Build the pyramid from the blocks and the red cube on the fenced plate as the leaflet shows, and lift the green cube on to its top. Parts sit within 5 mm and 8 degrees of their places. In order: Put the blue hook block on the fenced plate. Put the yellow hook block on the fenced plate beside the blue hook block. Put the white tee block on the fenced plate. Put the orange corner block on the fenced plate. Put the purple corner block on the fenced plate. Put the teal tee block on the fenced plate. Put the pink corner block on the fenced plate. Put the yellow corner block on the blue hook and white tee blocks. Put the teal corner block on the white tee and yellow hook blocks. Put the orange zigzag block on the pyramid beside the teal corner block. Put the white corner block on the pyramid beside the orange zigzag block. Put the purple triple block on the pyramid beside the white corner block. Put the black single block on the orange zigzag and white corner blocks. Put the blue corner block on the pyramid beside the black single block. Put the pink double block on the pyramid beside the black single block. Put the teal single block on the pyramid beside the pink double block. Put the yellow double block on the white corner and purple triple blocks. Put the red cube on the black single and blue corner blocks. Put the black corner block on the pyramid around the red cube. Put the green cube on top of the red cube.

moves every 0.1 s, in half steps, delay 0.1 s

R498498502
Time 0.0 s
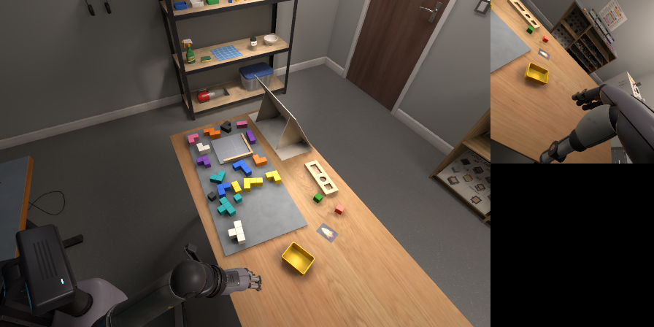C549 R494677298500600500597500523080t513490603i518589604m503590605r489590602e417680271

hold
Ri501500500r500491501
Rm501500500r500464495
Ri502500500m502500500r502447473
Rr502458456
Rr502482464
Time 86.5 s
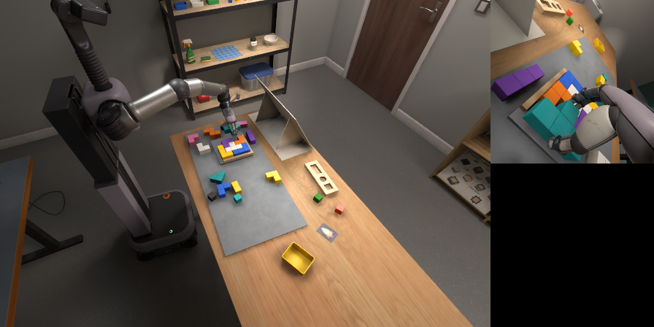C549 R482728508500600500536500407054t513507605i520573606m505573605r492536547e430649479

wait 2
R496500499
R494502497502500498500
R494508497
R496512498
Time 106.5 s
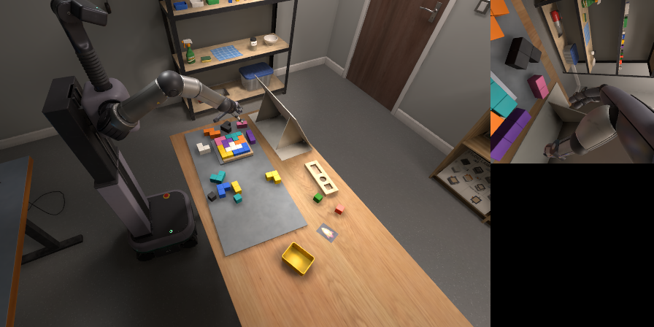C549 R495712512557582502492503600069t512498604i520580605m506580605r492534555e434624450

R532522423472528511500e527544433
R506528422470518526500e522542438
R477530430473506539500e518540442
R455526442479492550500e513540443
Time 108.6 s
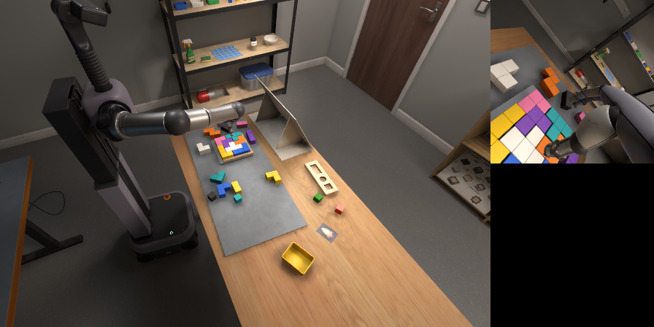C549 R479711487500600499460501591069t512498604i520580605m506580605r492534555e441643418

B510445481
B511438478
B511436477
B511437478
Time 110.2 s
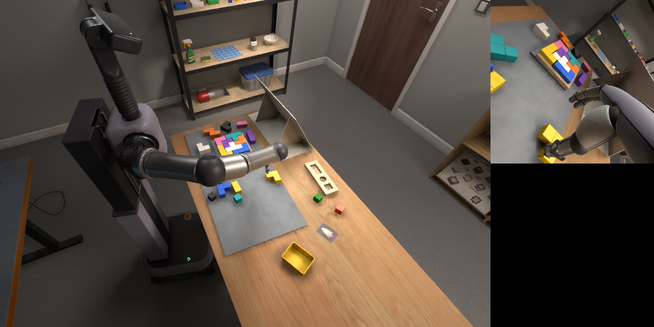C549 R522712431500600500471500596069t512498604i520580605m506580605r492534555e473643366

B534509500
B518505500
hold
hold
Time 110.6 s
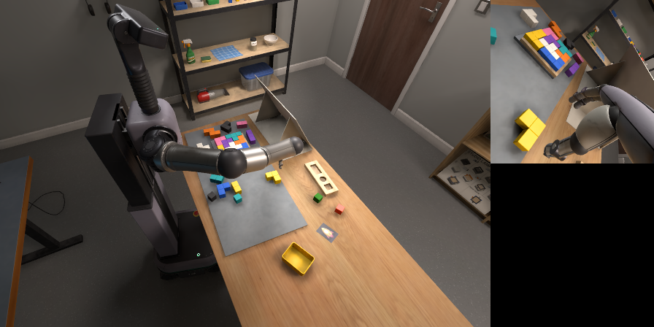C549 R534712437500600500471500596069t512498604i520580605m506580605r492534555e487642372

hold
hold
hold
hold
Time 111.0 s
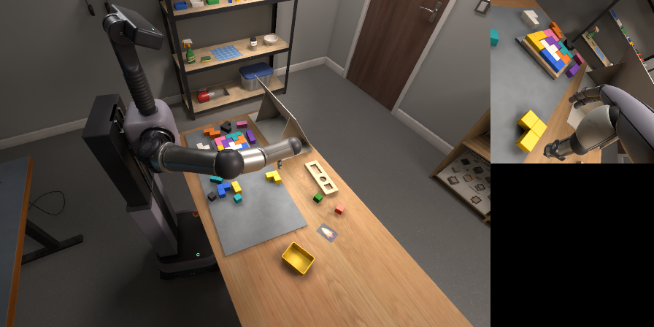C549 R533711436500600500471500596069t512498604i520580605m506580605r492534555e487643373

hold
R496516501
R498538504
R499568504
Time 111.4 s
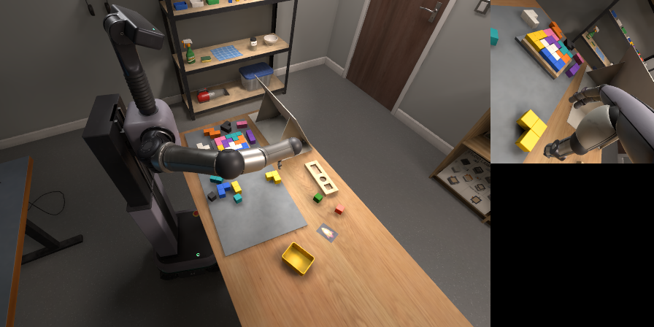C549 R533713436500600500471500596069t512498604i520580605m506580605r492534555e487643373

R499584504
R499584504
R498570504
R498542504
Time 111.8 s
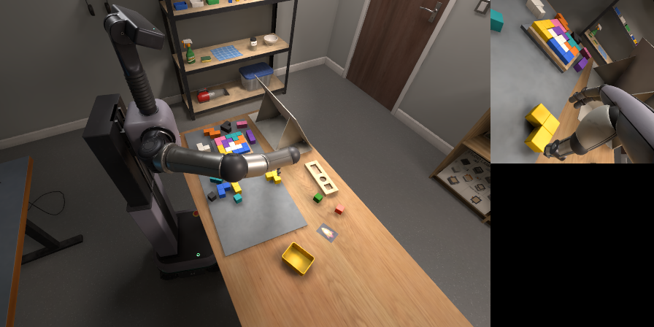C549 R533726437500600500471500596069t512498604i520580605m506580605r492534555e489649375

hold
hold
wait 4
R498496502
hold
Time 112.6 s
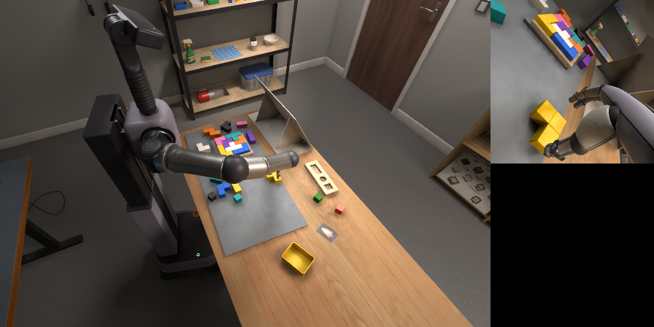C549 R533730437500600500471500596069t512498604i520580605m506580605r492534555e490652376

hold
hold
R500512502
R500526502500498500500
R500540502
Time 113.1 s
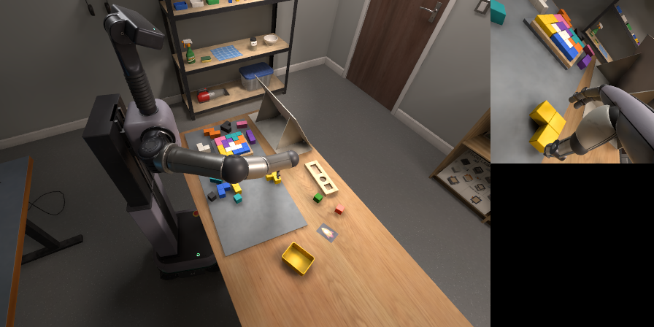C549 R533730437500600500471500596069t512498604i520580605m506580605r492534555e490652376

R500546502
R498544502
R498538502
R498526502
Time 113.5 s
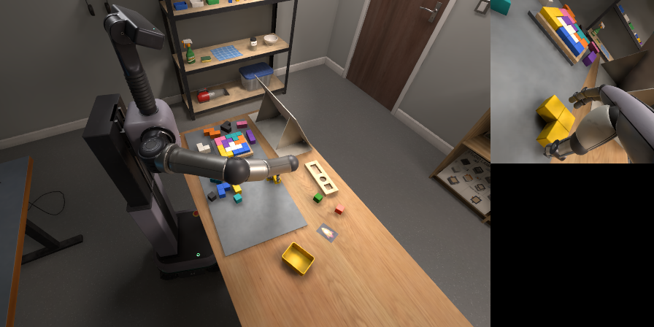C549 R533736437500600500471500596069t512498604i520580605m506580605r492534555e491657378

R498516502
hold
hold
hold
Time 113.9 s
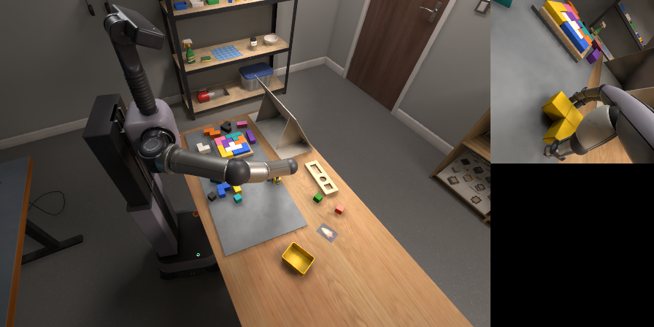C549 R533741437500600500470500596069t512498604i520580605m506580605r492534555e491660379

Rt500504500i500496500m500496500
Rt500512500i500488500m500488500
Rt500512500m500488500
Rt500511500i500489500m500488500
Rt501506500i499499500m500499499
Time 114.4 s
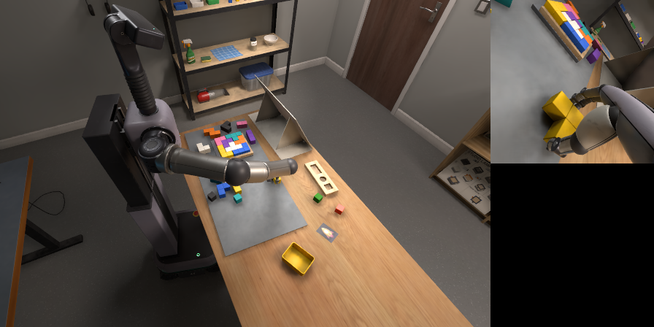C549 R533741437500600500471500596056t512504605i520573606m506573606r492534555e491660379

Rt501518499i499495500m499495498r500500498
Rt502529496i499490499m499490497
Rt502529496i499487499m500487498r500500497
Rt502529495i499485498m500485497
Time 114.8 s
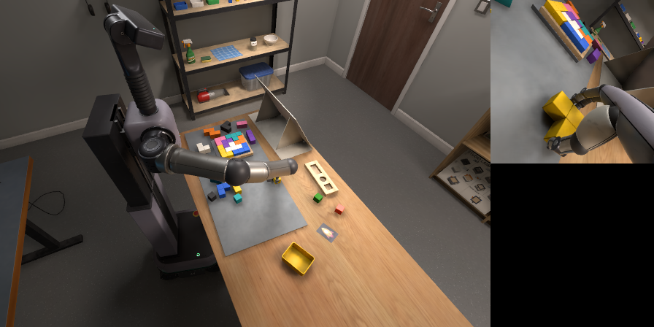C549 R533741437500600500471500596054t513506604i520573605m505573605r492534554e491660379

Rr500500498
Ri499485499r500500498
Rr500500498
hold
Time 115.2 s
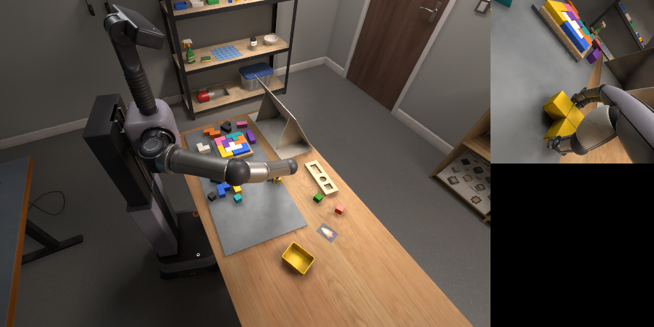C549 R533741437500600500471500596054t513506605i520572605m505572605r492534551e491660379

Rt501529495r500500498
Re513422586
Re513412603
R504492497r500501498e510412606
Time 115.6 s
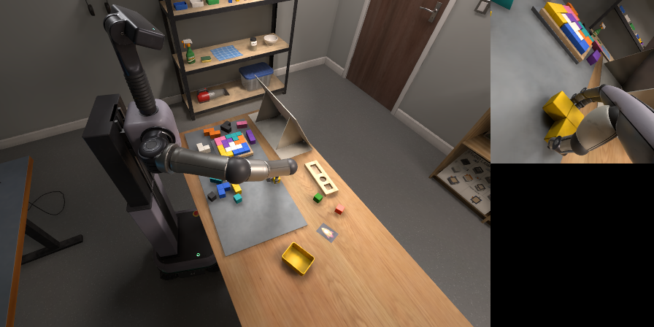C549 R533741437499600501470499595053t512506605i520572605m505572605r492534549e492659380

R513474492
R504456499499506496500
R491432509500512498500
R477422525500524500500t504529495r499501500
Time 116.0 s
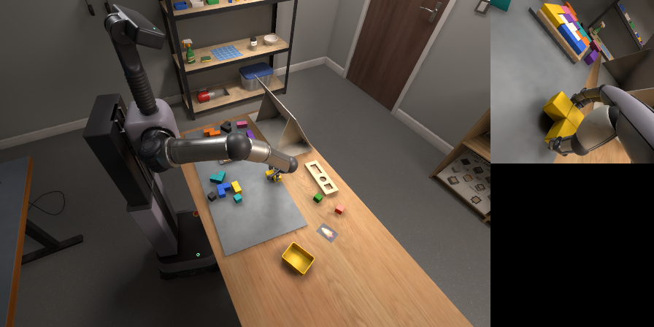C549 R533737437500600500472500596053t511506604i520572605m505572605r492535547e493646393

R455430551500544500500
R436446572500562500500
R427462583500574500500
R424470585500578500500
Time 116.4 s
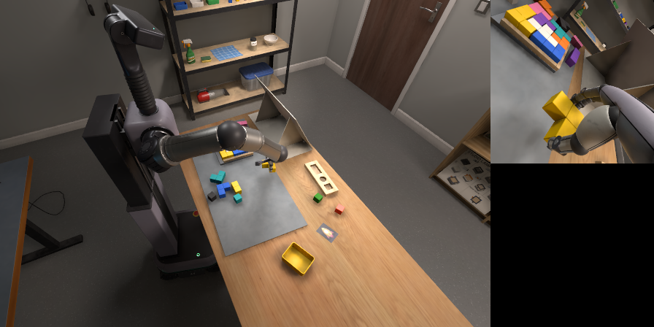C549 R528727444501600500492500600054t513506604i520572605m505572605r491536547e488632391

R424476585500578500500
R424482585500578500500
R424486585500578500500e498494528
R422492585500578500500
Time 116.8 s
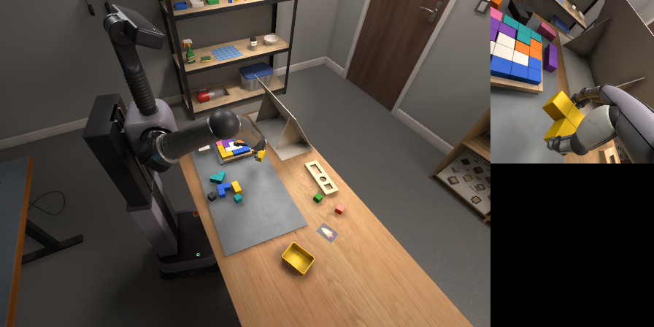C549 R513723460500600500542500591054t513506604i520572605m505572605r491536547e484623394

R425496583500578500500
R427500583500576500500
R431504578500572500500
R438506571500564498500
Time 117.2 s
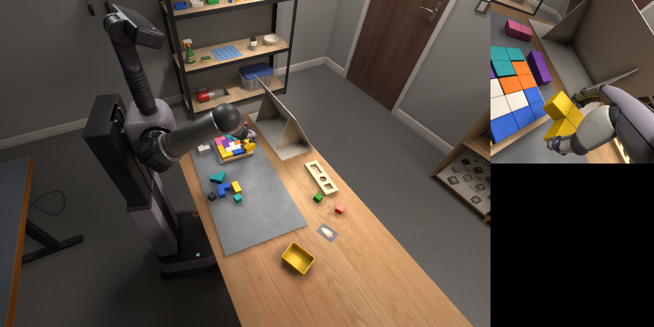C549 R502722472499600500574501567054t513506604i520572605m505572605r491536547e485625403

R450508556500550498500
R463506540500536498500
R479504521500520500500
Rt501529495
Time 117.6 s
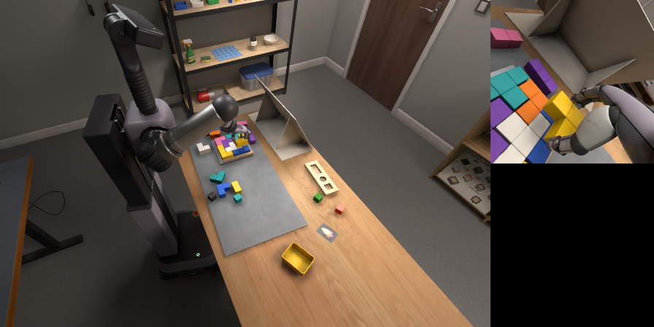C549 R492724483500600500593500538054t513506604i520572605m505572605r491536547e483628419

hold
hold
hold
hold
hold
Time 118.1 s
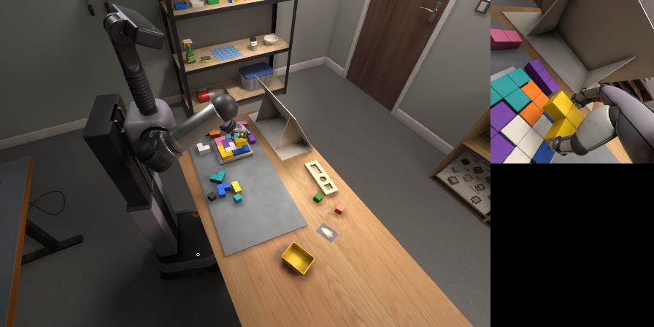C549 R492724483500600500593500536053t512506604i520572605m505572605r491536547e483628421

R500500500
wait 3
R498506498
R496514498502500498500
R496526498
R498532500
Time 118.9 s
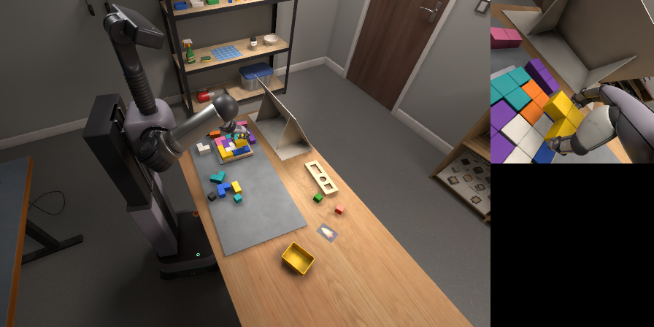C549 R492725483500600500593500536053t512506604i520572605m505572605r491536547e483629421

R500530500
R500522500
R498514500
hold
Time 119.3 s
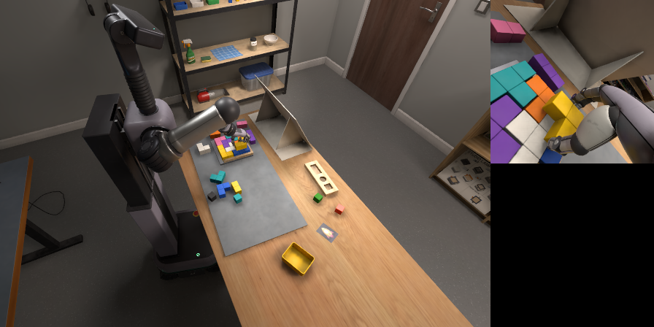C549 R492730483500600501593500536053t512506604i520572605m505572605r491536547e484633423

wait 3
R500500500
Rt501515499i500493500m500492499
Rt501500500i500499500m500499500
Rt500499500i500502500m500501500
Rt500498500i500503500m500503500
Rt500497500i500504500m500504500
Rt500495500i500505500m500506500r500499502
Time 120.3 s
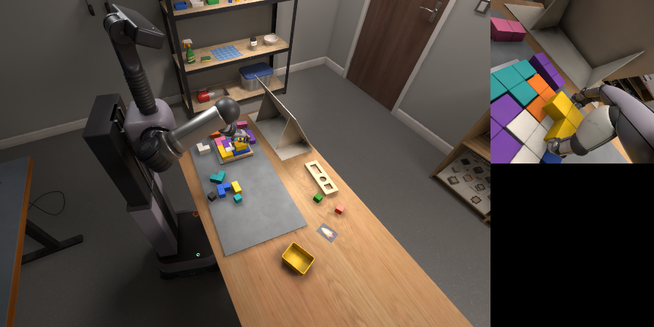C549 R492731483500600501593500536058t512503604i520574606m506574605r491536547e484633423

Rt500497500i500503500m500504500r500499504
Rr501499504
R498488502r501499505
R498470502r500499504
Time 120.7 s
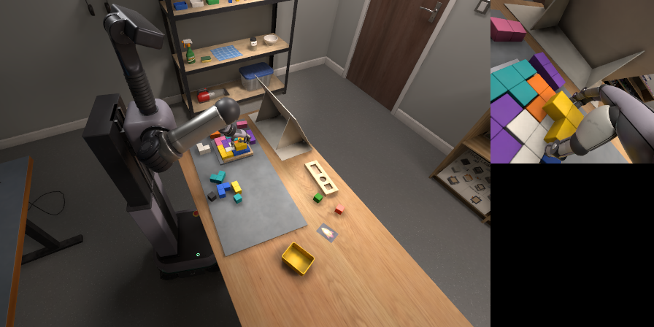C549 R492731483500600501593499536067t512499604i520578606m506579605r491535551e484633423

R498442500r500499503
R500416500r500500502e487446462
R498406500e483442458
R500412500t501501500e480448465
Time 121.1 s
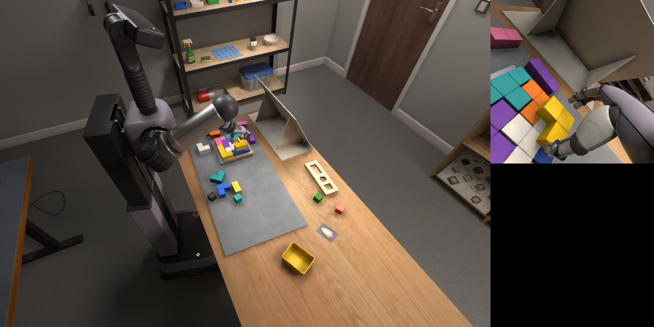C549 R492723483500600501593499536067t512499604i520578606m506579605r492534555e483628420

R498438500
R498466500
R498486502
hold
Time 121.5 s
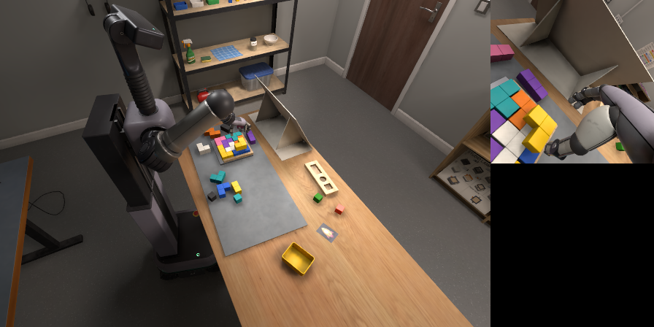C549 R492711483500600501593499536066t513500604i520578606m506579605r492534555e480621415

hold
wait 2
R498500504502498500500
R494500511504488501500
R487500524506474501500
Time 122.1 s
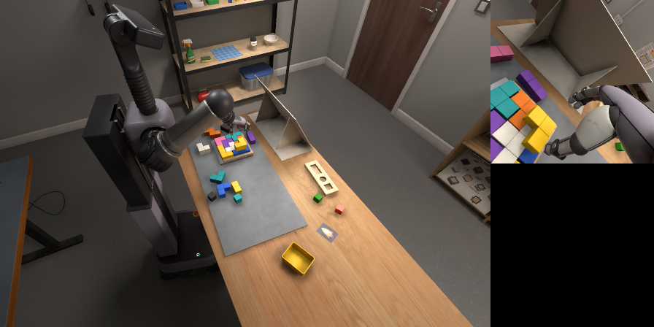C549 R492711483500600501593499536066t513500604i520578606m506579605r492534555e480621415

R477500537508456499500
R465500550510440497500
R450498558513424496500
R434498560515408494500
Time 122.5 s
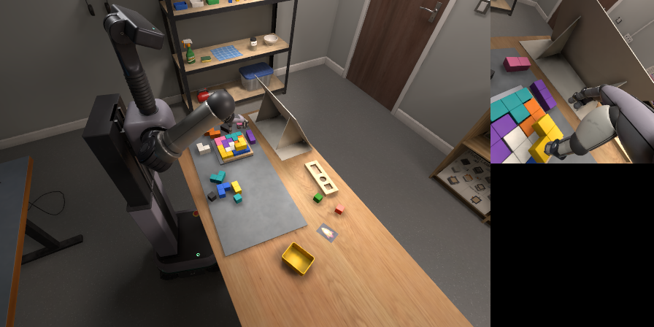C549 R489711489500600505584497555066t513500604i520578606m506579605r492534555e481622415

R414496557517392490500
R395496545518376488500
R378496526518364482500
R367500499517354478500
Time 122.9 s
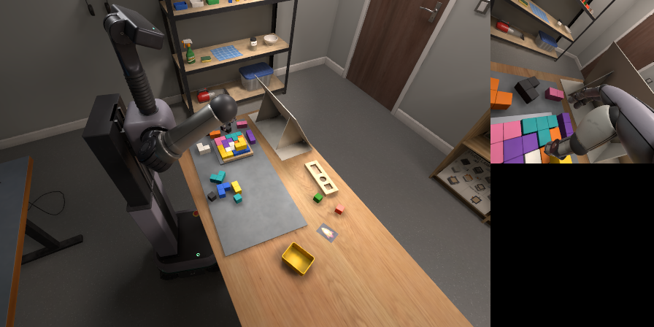C549 R476711499499599514539488591066t513500604i520578606m506579605r492534555e483624414

R361508470517346474500
R367516436518340472500
R381526406516336472500e516528488
R403534378514336470500e516528488
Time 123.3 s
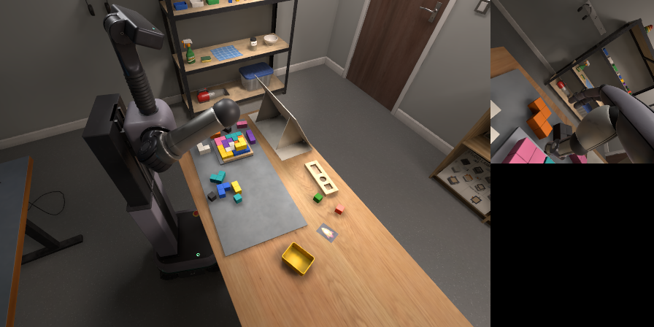C549 R453711496497597523453479586066t513500604i520578606m506579605r492534555e485627412

R432540358510336469500e516528488
R463544348506340469500e513526490
R495546348502346472500e513528492
R525544354497356473500e511524493
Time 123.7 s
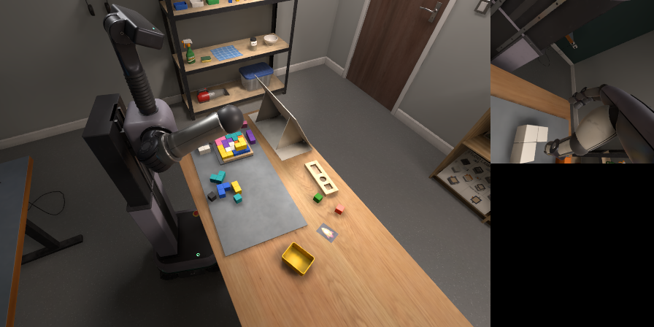C549 R440718474492596525401489509066t513500604i520578606m506579605r492534555e488632410

R548536367493368475500e509522493
R566528383489380474500e507518495
R573522403485394476500e506518497
R575514423483410478500e506516497
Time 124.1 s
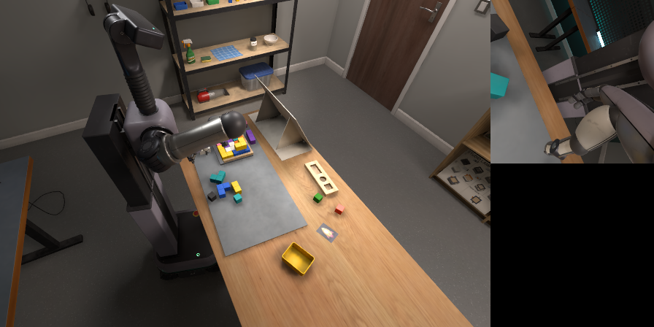C549 R446724451490598516424502436066t513500604i520578606m506579605r492534555e489636408

R568508440482426480500e504512501
R558502457486442484500e502508500
R544500471488458486500e502506502
R528498484491474491500e502506500
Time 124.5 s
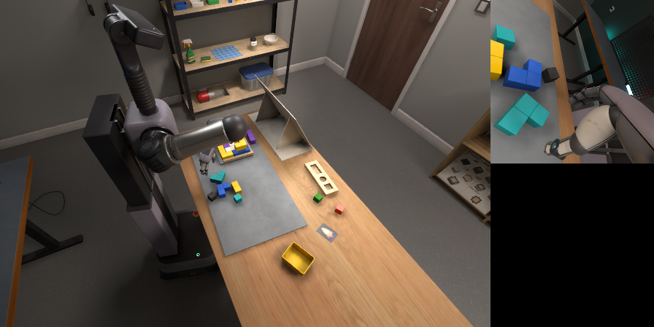C549 R458726439496600504462502408066t513500604i520578606m506579605r492534555e490638407

R513498492
hold
hold
R500500500500500500500
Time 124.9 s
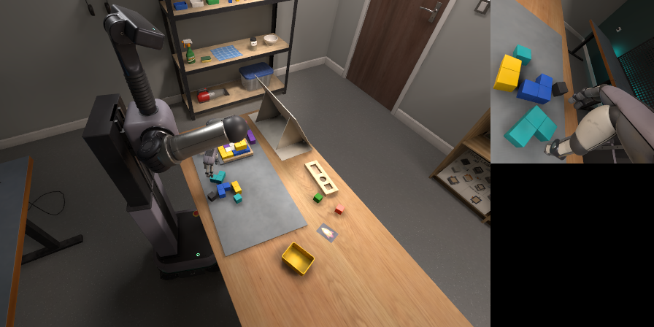C549 R462726436500600500473500404066t513500604i520578606m506579605r492534555e490639407

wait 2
R498498502 B497499500
B487497500
B473493500
B458489500
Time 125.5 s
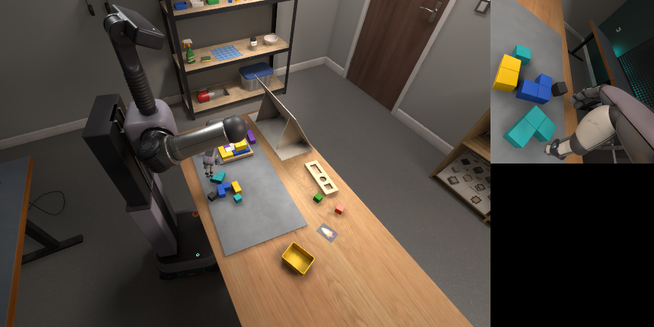C549 R461726436500600500473500404066t513500604i520578606m506579605r492534555e489639406

B447486500
R494498497 B441484500
B441484500
B445485500
